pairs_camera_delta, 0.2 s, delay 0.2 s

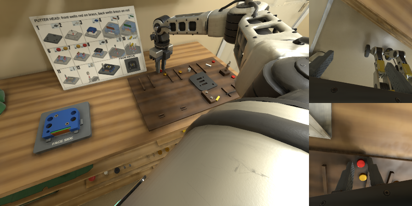R 32 -182 671, 0 63 78, 74 -52 42, 28. L -434 223 91, 0 63 78, 77 -50 40, 110. Base. Head -44 51. Camera 435, 0 -63 -78

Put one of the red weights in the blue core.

R: position x=+0 y=+2 z=+2 grip=-28 | L: position x=+0 y=+0 z=+0 | base forward=+0 left=+0 turn_left=+0.0 | head pan=+0.2 tilt=-0.1
